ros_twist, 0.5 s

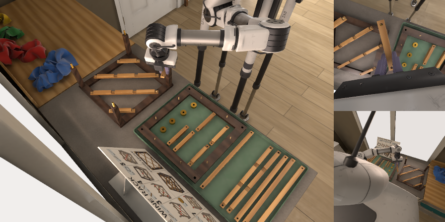R 588 23 209, -22 -13 -97, -52 85 1, 15. Base. Camera 1024 527 934, -35 -41 -84, -72 70 -4

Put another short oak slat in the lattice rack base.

twist: {linear: {x: 0.000, y: -0.153, z: -0.108}, angular: {x: 0.01, y: 0.00, z: 0.44}}
gripper: {position: 0.000}
cmd_vel: {linear: {x: 0.000, y: 0.000}, angular: {z: 0.000}}
